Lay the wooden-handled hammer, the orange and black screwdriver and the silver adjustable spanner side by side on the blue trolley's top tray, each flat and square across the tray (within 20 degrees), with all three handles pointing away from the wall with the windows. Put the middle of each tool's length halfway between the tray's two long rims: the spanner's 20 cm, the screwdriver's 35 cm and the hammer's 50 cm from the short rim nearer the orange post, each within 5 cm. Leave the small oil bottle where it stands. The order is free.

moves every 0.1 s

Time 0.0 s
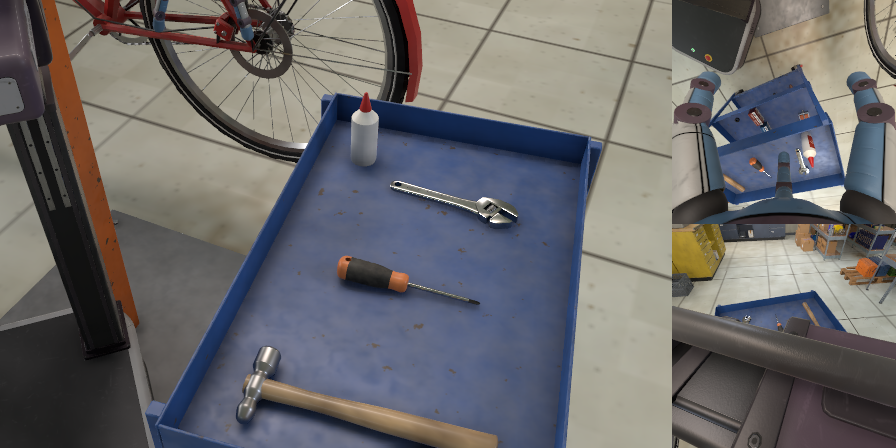C543 R451645524501600500594499535142t500418647i571541647m429541647e429586515

R499509501
R505509499500499499500t500506500i495497500m505497500
R509509497500498498500t500512500i490494500m510494500
Rt500511500i490494500m510494500
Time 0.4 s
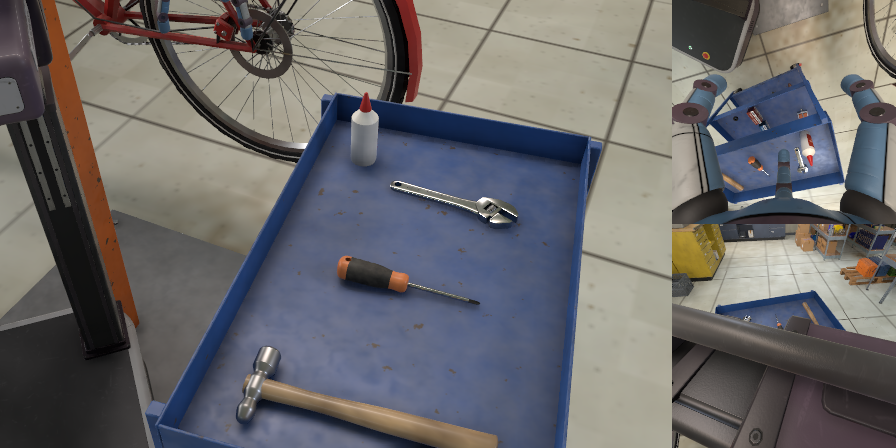C543 R452645523502600501593498537131t500427647i563536647m437536647e429586515

Rt500509499i491495499m509495499
Rt500506500i491495500m509495500
Rt500505500i490495500m510495500
Rt500506500i490494500m510494500
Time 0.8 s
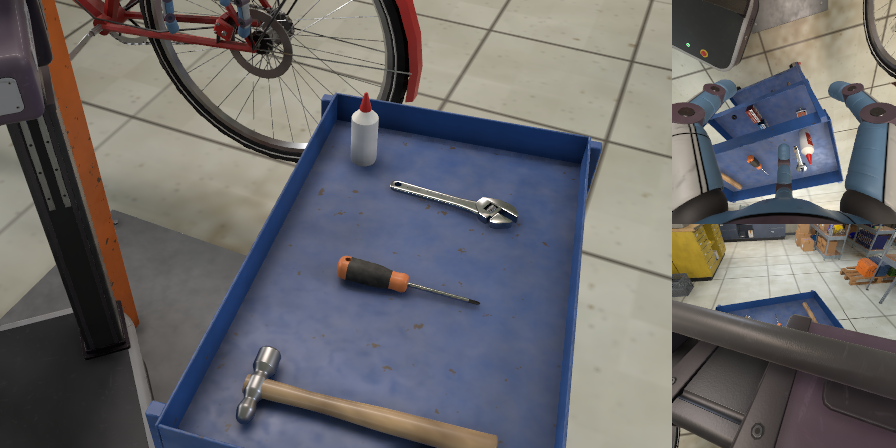C543 R453645523502600501593497537111t500434647i554531647m446531647e430586514

Rt500507500i490494500m510494500
Rt500508500i490494500m510494500
Rt500508500i490494500m510494500
Rt500508500i490494500m510494500
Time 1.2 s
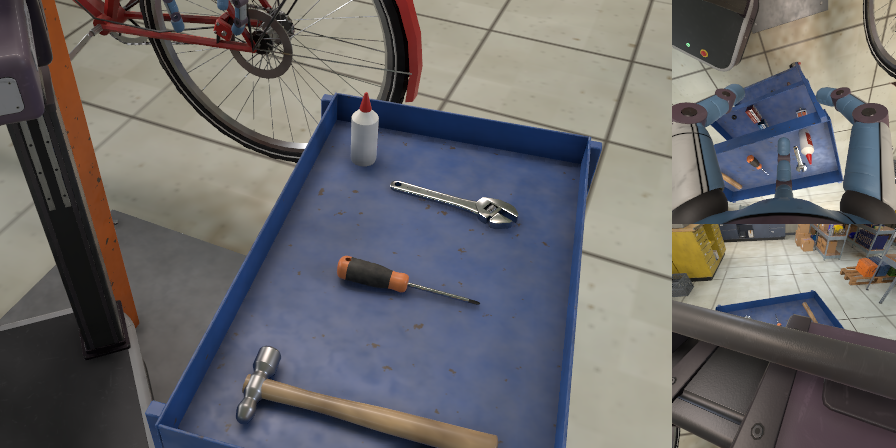C543 R453645523502600501593497537084t500444647i541524647m459523647e430586514

R501509501t500508500i490494500m510494500
R503509501500499499500t500509500i490495500m510495500
R504509500t500510500i495497500m505497500
Rt500512500i496498500m504498500
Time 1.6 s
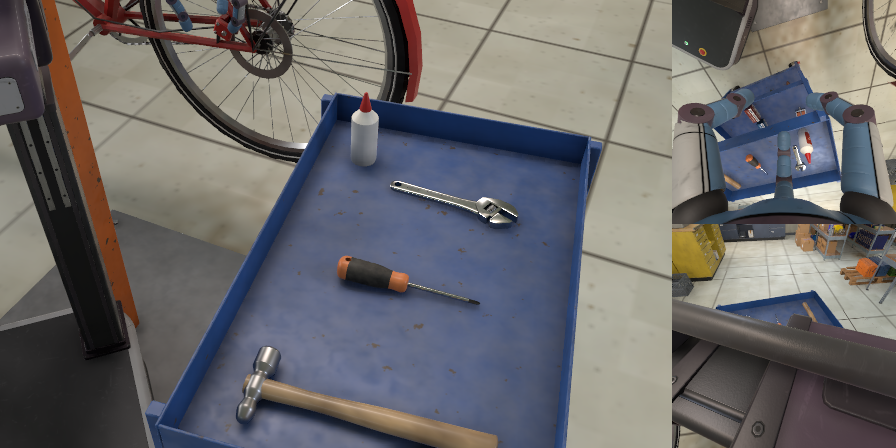C543 R454645523503600501593497538063t500456647i532518647m468518647e430586514

R502509501t500512500
Rt500505499i490494498m510494498
Rt500501500i499499500m501499500
Rt500502500
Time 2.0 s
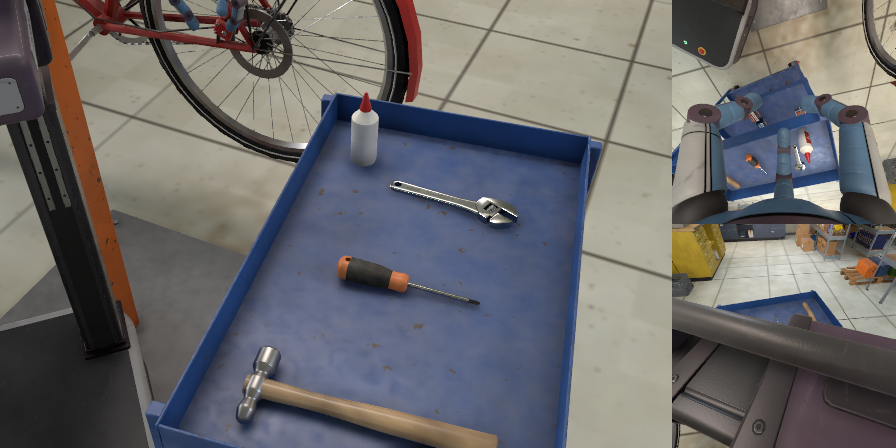C543 R454645523503600501593497538050t500463646i527515646m473515646e430586514

hold
R501509501
R502509501i501501500m499501500
R503509501
R502509501
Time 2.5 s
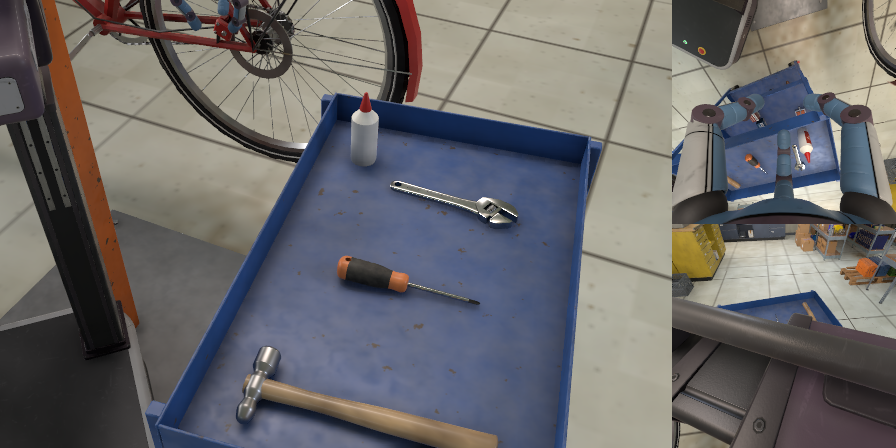C543 R454645522503600501593497538052t500466647i529517647m471517647e430586514

hold
hold
R508508497500498498500
R518508493500496495500
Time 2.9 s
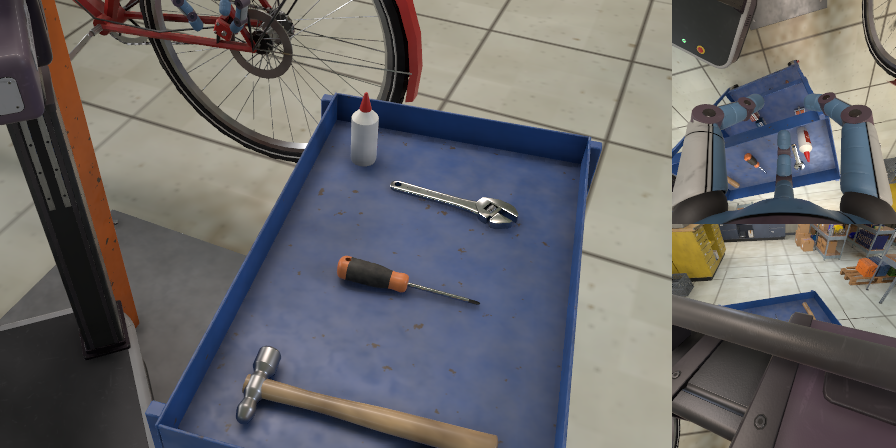C543 R456645522505600501592496539053t500466647i530517647m470517647e431586513

R531507486501492491500
R541506480501490488500
R554504473500487484500
R564501468499485481500
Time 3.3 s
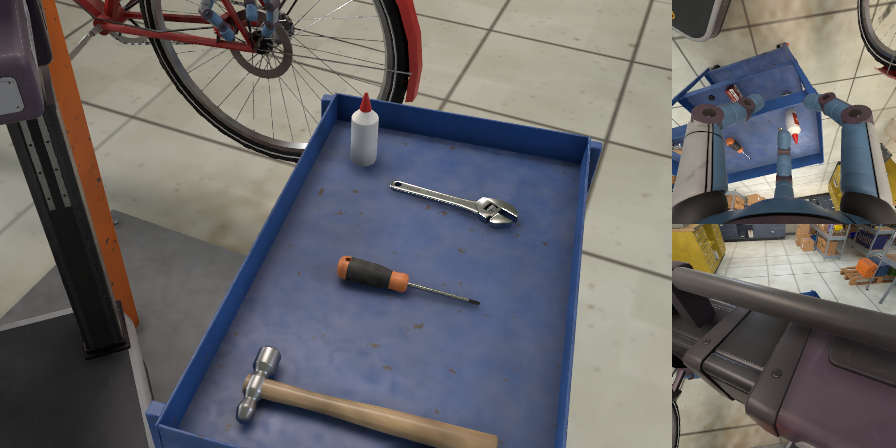C543 R470644515518598503585483549053t500466647i530517647m470517647e435586507

R570498465498483478500
R572494463498483477500
R572491463497483477500
R572487463496484477500
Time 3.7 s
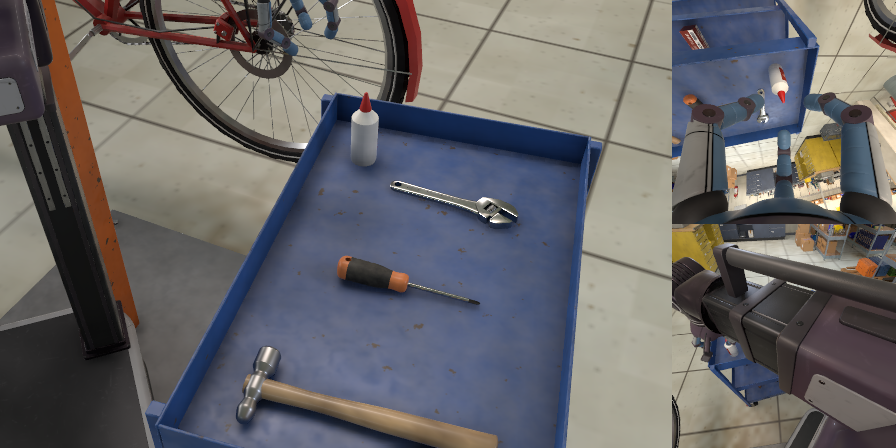C543 R494641502541591507568465565053t500466647i530517647m470517647e443586496

R572484464494484477500
R572482464493485477500
R571480464492486476500
R570478465492487477500
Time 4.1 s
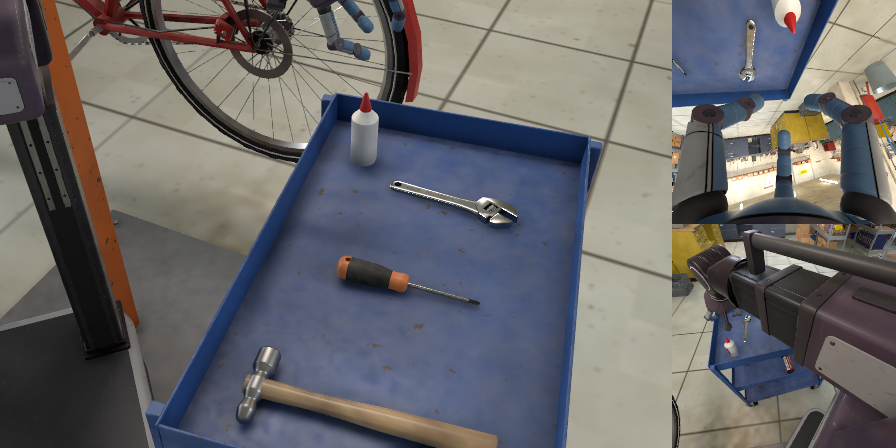C543 R518633490561579510545455577053t500466647i530517647m470517647e453586485

R564477468492489478500
R558478472493490481500
R549480476493492484500
R541483480494494487500
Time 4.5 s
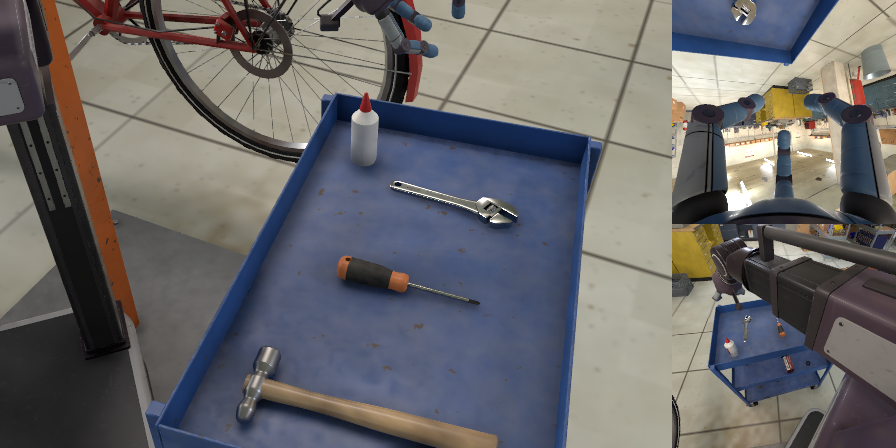C543 R537625480575565512526455585053t500466647i530517647m470517647e463586476

R531487486495496490500
R523491491497497492500
R514495496498498495500
hold
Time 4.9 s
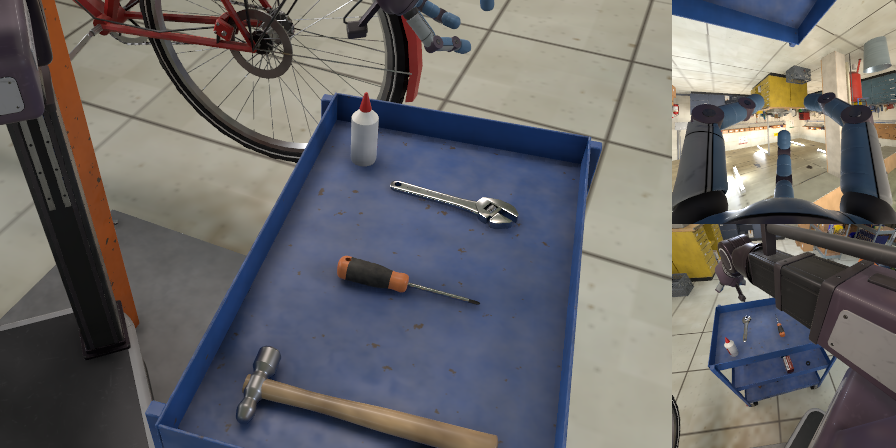C543 R544622476580559512519456588053t500466647i530517647m470517647e468586471

hold
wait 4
R500504502
R500508502e511506477
R500515502e511512477
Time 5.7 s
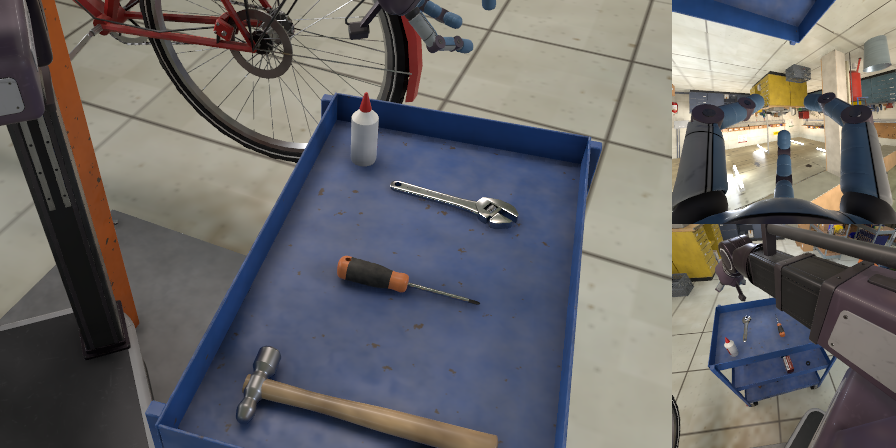C543 R545622476580558513519456588053t500466647i530517647m470517647e468586471

R500522503e511520477
R500529503e512525478
R500536503e513528478
R500538502e514529478
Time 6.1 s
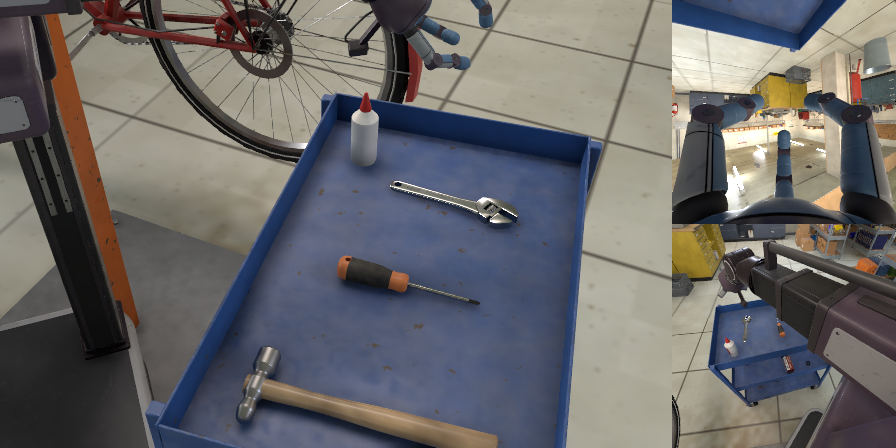C543 R545629476580559512519456588053t500466647i530517647m470517647e468594471

R500538502e513530478
R500536502e512530478
R500536502e512529478
R500535502e511529478
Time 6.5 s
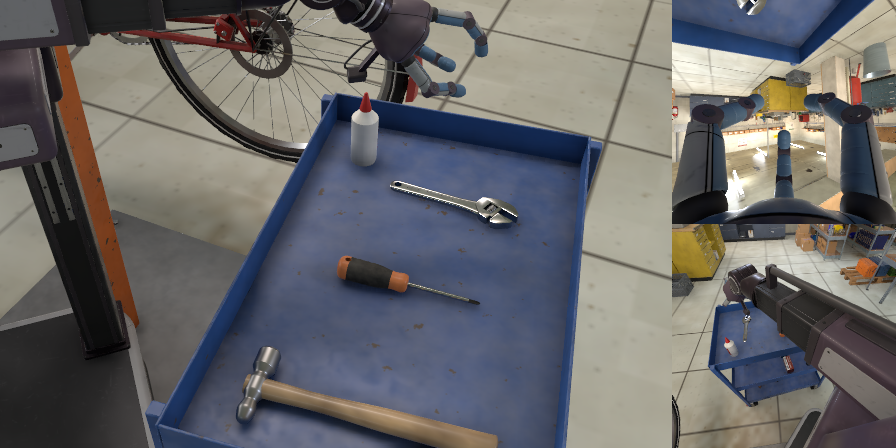C543 R545640476579560512519456588053t500466647i530517647m470517647e469604471

R501536502e512529479
R500535502e511530479
R500535502e511530479
R500535502e510530479
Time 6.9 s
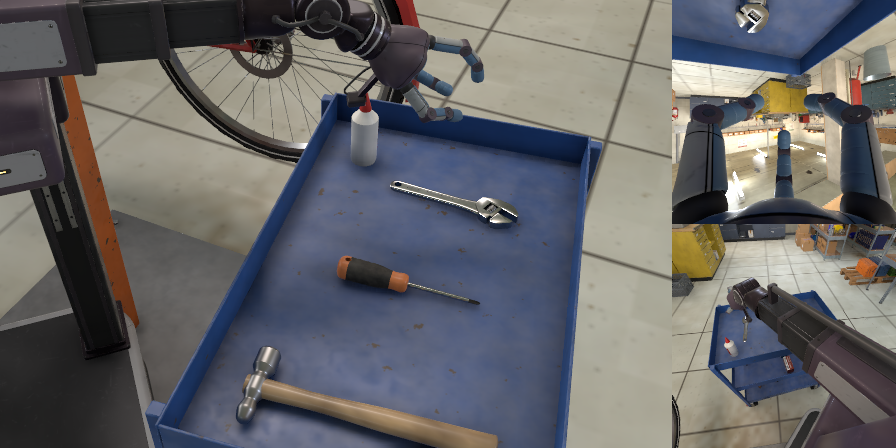C543 R545649476579560512519456588053t500466647i530517647m470517647e469614471

R500535502e511530480
R500535503e510530480
R500533502e509530480
R500529502e508530480
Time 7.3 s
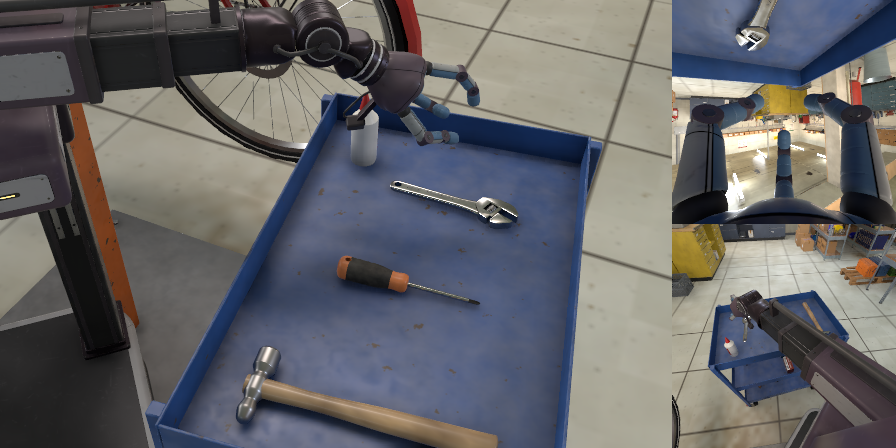C543 R545660476579560512519456588053t500466647i530517647m470517647e469624471

R500523502e507524480
hold
hold
hold
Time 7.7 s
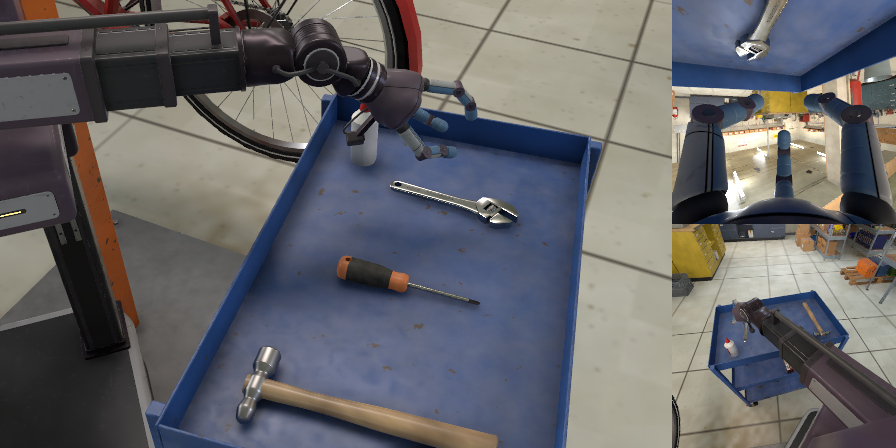C543 R545665476580558512519456588053t500466647i530517647m470517647e468630470

hold
R501508502499500503500
R501514502499500507500
R503524502497501513500
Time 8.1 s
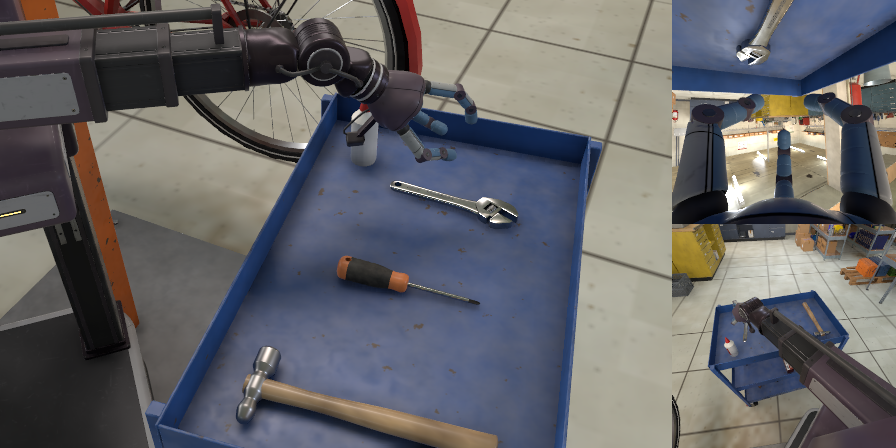C543 R545667476578562512520457588053t500466647i530517647m470517647e469630471

R505531502496501519500
R509540502494502526500
R512544501494502532500
R512544501494502536500
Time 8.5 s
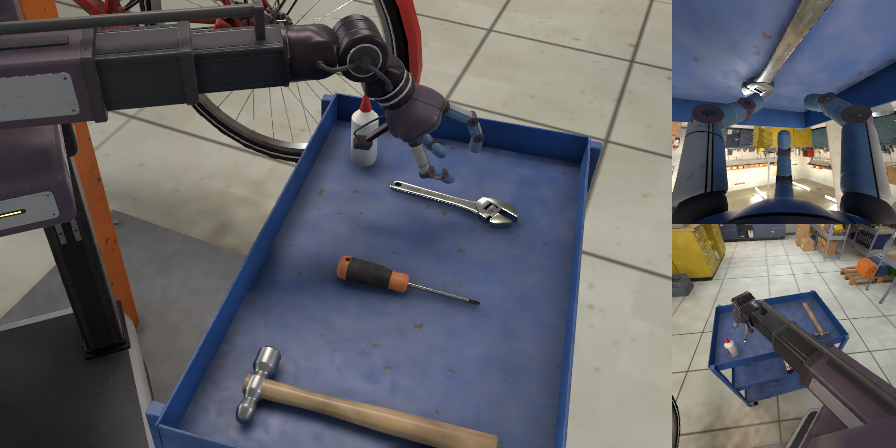C543 R547680476557582507533470590053t500466647i530517647m470517647e482630473

R510538500494501537500
R506530501495500535500
R504522501496500532500
R503514501497500527500
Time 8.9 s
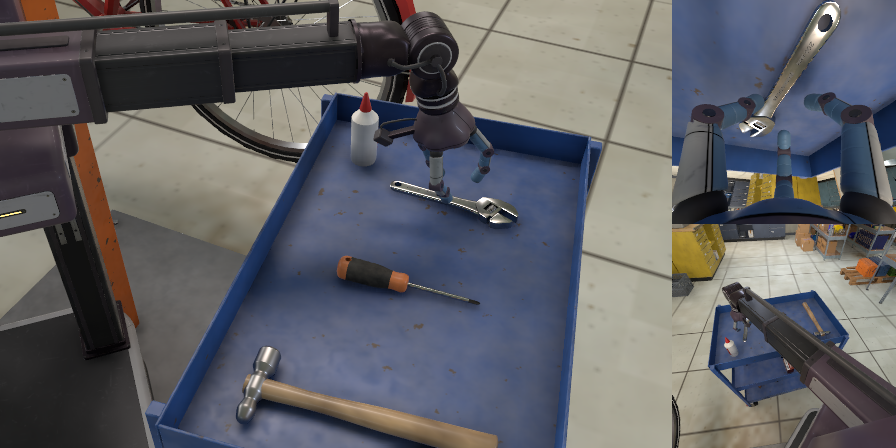C543 R548689476522598502541489590053t500466647i530517647m470517647e505630476

R503509501498500523500
R502505501498500518500
R501503501499500513500
R501502501499500508500
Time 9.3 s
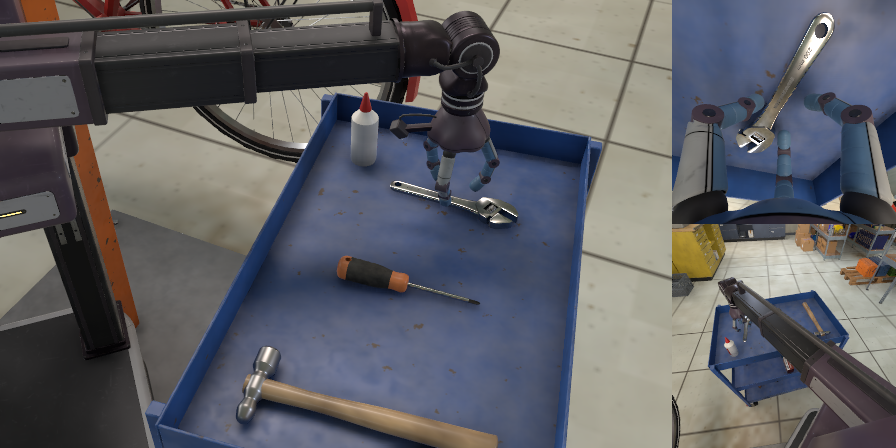C543 R548691476502600501542498591053t500466647i530517647m470517647e519630478

hold
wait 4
R500500502
hold
R500500503
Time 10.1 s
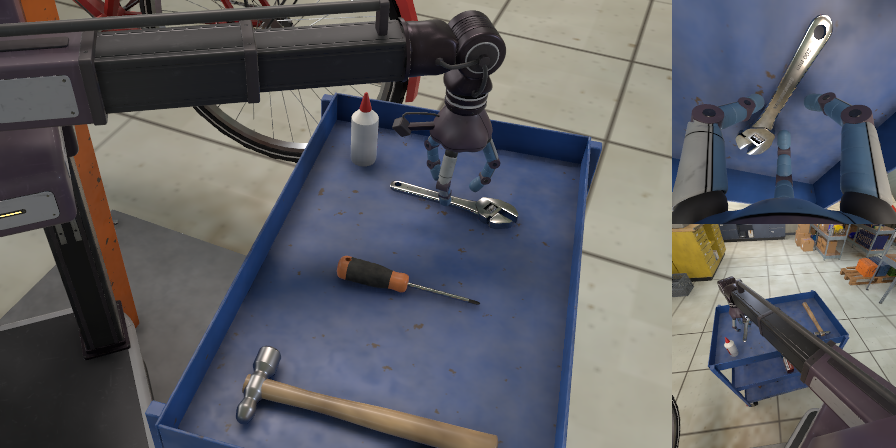C543 R548691476500600500542500591053t500466647i530517647m470517647e521630478

R500501502
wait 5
R500501501
R500502501
R500504501
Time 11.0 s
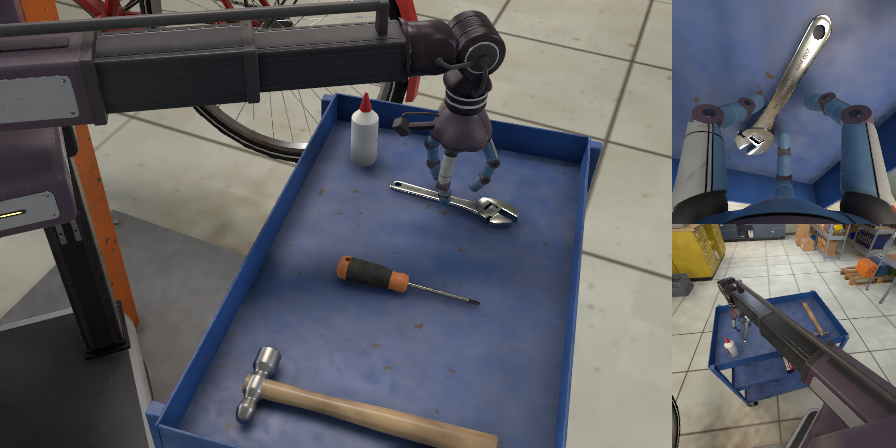C543 R548691476500600500542500591053t500466647i530517647m470517647e521630478

R500505501
R500505501
R500506501
R500506501
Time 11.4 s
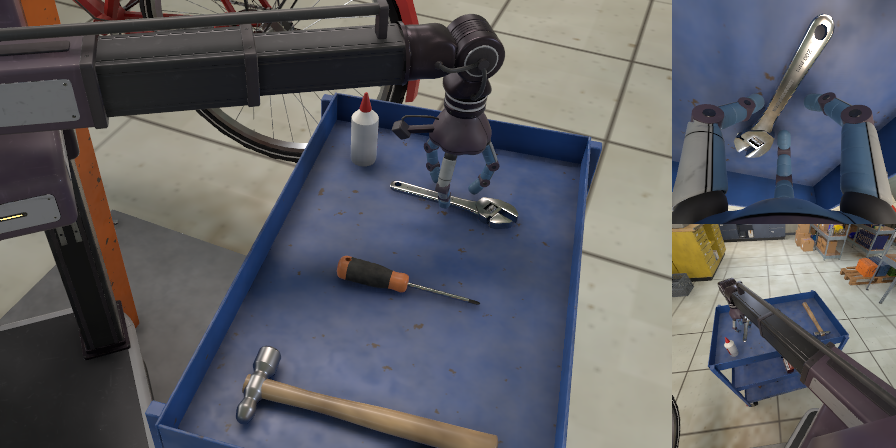C543 R548693476500600500542500591053t500466647i530517647m470517647e521631478

R500507501
R500507502
R500507502
R500507502
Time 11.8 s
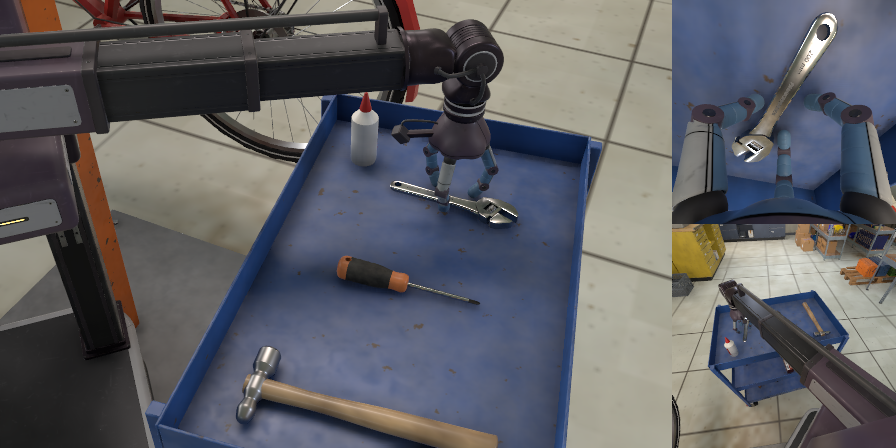C543 R548695476500600500542500591053t500466647i530517647m470517647e521633478

R500507501
R500501501e509500478
R500500501t500499500
hold
